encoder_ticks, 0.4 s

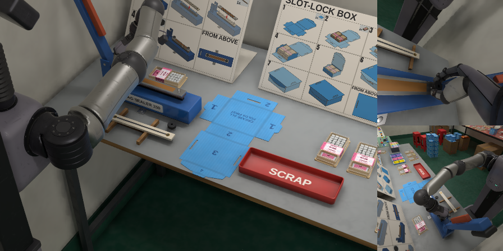R joints 94 2 78 28 -44 -104 -113, 542 9 102, 0 0 -100, -80 60 0, 17, tips 11 25 104, 22 52 105, 9 56 105, -8 36 47. Torso joints 692. Camera -685 -938 1239, 64 39 -67, 49 -87 -3
3122,2070,2936,2370,1549,859,759,17,11,25,104,22,52,105,9,56,105,-8,36,47,692

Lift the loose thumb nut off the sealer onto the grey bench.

3135,2072,2937,2377,1553,853,769,2,18,59,86,17,37,98,5,37,96,-8,37,46,692
